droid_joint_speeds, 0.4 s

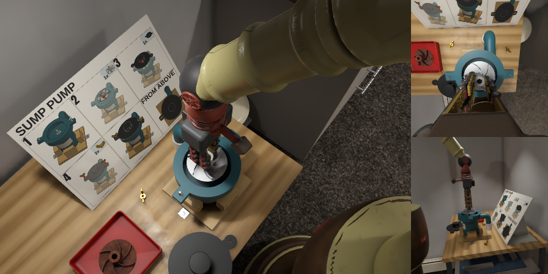R joints -20 2 37 106 0 35 4, 459 155 209, 0 0 -100, 26 -97 0, 24. Torso joints 259. Camera 208 336 942, 36 -25 -90, -59 -81 -1

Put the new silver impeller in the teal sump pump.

[0.00, 0.01, 0.01, 0.00, 0.00, -0.02, 0.00, 0.93, 0.000]
